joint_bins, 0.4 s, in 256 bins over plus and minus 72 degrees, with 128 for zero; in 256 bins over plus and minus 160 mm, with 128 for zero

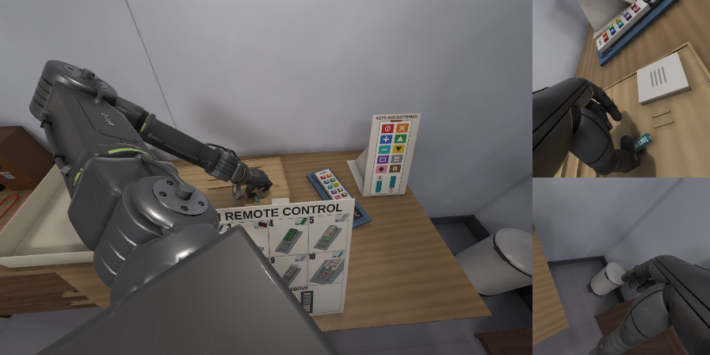R joints 123 49 -98 114 83 -81 66, 505 -160 380, 0 0 -100, 100 0 0, 81, tips 13 -10 103, 18 89 104, 3 89 105, -11 90 102, -24 88 86. L joints 46 102 -94 125 18 -19 66, 330 405 36, 1 1 -100, -99 14 0, 11, tips 14 -22 91, 15 -56 92, 5 -36 62, -8 -34 55, -18 -33 50. Torso joints 693. Base. Head 53 49. Camera 99 63 600, 39 52 -76, 80 -61 0

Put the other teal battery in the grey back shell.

128 128 128 128 128 128 128 255 128 128 128 128 128 128 128 128 128 128 128 128 128 128 128 129 128 127 128 126 128 129 37 128 128 128 128 128 128 128 128 128 128 128 128 128 128 128 128 128 128 128 128 128
